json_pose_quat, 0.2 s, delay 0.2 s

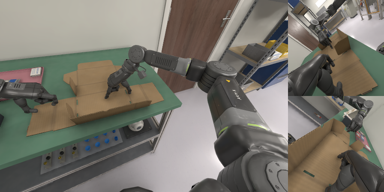R 548 -182 12, 1 -2 -100, 19 98 -2, 71, tips 15 -10 122, 15 108 123, 6 44 74, -10 40 66, -22 39 59. L 584 109 35, -2 -17 -99, 12 98 -17, 34, tips 16 -12 113, 15 -79 111, 7 -44 74, -10 -40 66, -21 -39 59. Base. Head -32 38. Camera 149 -46 442, 56 -41 -72, -52 -85 9
{"right": {"position": [0.548, -0.182, 0.012], "rotation": [0.005, 0.094, 0.996, -0.010], "gripper": 0.071, "thumb": [0.015, -0.010, 0.122], "index": [0.015, 0.108, 0.123], "middle": [0.006, 0.044, 0.074], "ring": [-0.010, 0.040, 0.066], "little": [-0.022, 0.039, 0.059]}, "left": {"position": [0.584, 0.109, 0.035], "rotation": [0.005, -0.062, -0.994, 0.084], "gripper": 0.034, "thumb": [0.016, -0.012, 0.113], "index": [0.015, -0.079, 0.111], "middle": [0.007, -0.044, 0.074], "ring": [-0.010, -0.040, 0.066], "little": [-0.021, -0.039, 0.059]}, "base": [0.000, 0.000, 0.000], "head": [-0.552, 0.663]}

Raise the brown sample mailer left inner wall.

{"right": {"position": [0.546, -0.182, 0.000], "rotation": [-0.001, 0.092, 0.996, -0.019], "gripper": 0.069, "thumb": [0.016, -0.008, 0.124], "index": [0.017, 0.111, 0.121], "ring": [-0.010, 0.041, 0.065], "little": [-0.021, 0.039, 0.059]}, "left": {"position": [0.591, 0.150, 0.013], "rotation": [0.000, -0.059, -0.997, 0.042], "gripper": 0.029, "thumb": [0.016, -0.016, 0.106], "index": [0.016, -0.079, 0.107], "middle": [0.007, -0.044, 0.073], "ring": [-0.010, -0.040, 0.067]}}
